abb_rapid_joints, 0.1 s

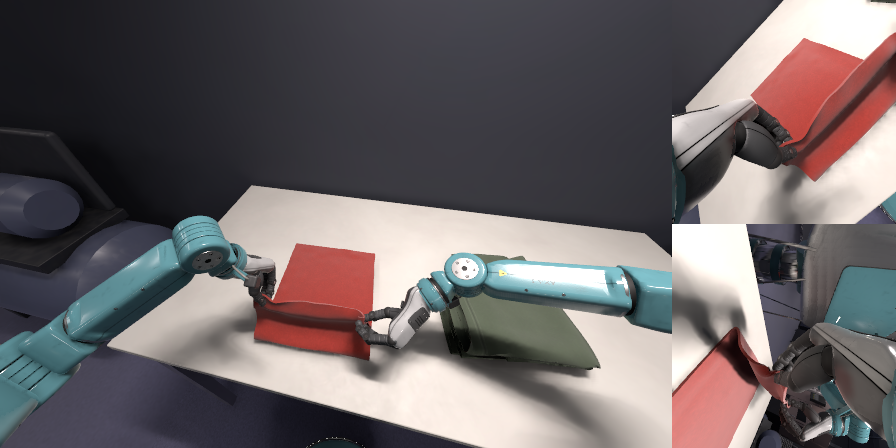R joints 77 51 -103 110 -44 40 24, 360 -63 907, 35 73 -59, -91 41 -4, 0, tips 11 40 124, 21 52 125, 4 56 126. L joints 44 40 -45 121 49 -94 41, 411 165 916, -31 1 -95, -91 29 30, 0, tips 16 -40 124, 21 -54 125, 4 -55 125. Torso joints 324. Base. Head 0 42. Camera 146 0 1387, 74 0 -67, 0 -100 0
T_ROB_R: MoveAbsJ [77.0,51.5,-102.5,110.5,-43.9,40.0,24.2], vmax, fine, tool0;
T_ROB_R: g_MoveTo 0.0;
T_ROB_R: Set_thumb [10.7,40.2,123.6];
T_ROB_R: Set_index [21.2,52.0,124.8];
T_ROB_R: Set_middle [3.8,56.0,125.7];
T_ROB_L: MoveAbsJ [43.5,40.3,-44.5,121.3,48.7,-94.3,41.0], vmax, fine, tool0;
T_ROB_L: g_MoveTo 0.3;
T_ROB_L: Set_thumb [16.2,-39.5,123.6];
T_ROB_L: Set_index [20.7,-54.5,125.2];
T_ROB_L: Set_middle [3.9,-55.2,124.8];
Set_torso [324.4];
Set_base [0.0,0.0,0.0];
Set_head [0.1,42.1];

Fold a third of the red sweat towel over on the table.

T_ROB_R: MoveAbsJ [75.8,48.9,-101.9,104.7,-42.1,43.3,23.0], vmax, fine, tool0;
T_ROB_R: Set_thumb [17.1,59.1,116.1];
T_ROB_R: Set_index [20.3,41.8,120.3];
T_ROB_R: Set_middle [4.9,48.1,122.1];
T_ROB_L: MoveAbsJ [44.2,38.2,-46.1,116.4,46.9,-93.2,39.5], vmax, fine, tool0;
T_ROB_L: Set_thumb [17.0,-57.0,116.4];
T_ROB_L: Set_index [19.7,-42.7,120.2];
T_ROB_L: Set_middle [4.3,-49.7,122.1];
